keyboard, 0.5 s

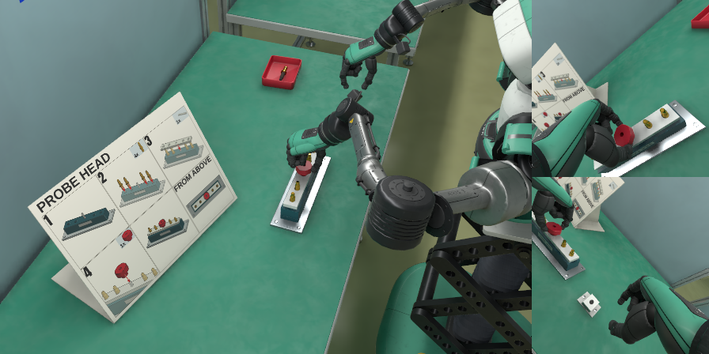R 238 893 1219, 0 100 0, -100 0 6, 19, tips 15 23 124, 15 71 126, 6 43 74, -10 41 66, -21 39 59. L 93 946 968, 0 100 0, 94 0 -33, 21, tips 16 -22 125, 15 -71 125, 6 -44 70, -10 -40 62, -22 -41 56. Base. Camera 1036, 0 71 70, 100 0 0

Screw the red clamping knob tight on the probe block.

R> x1 L> x17 thumb -7 -4 0 index 7 3 -1
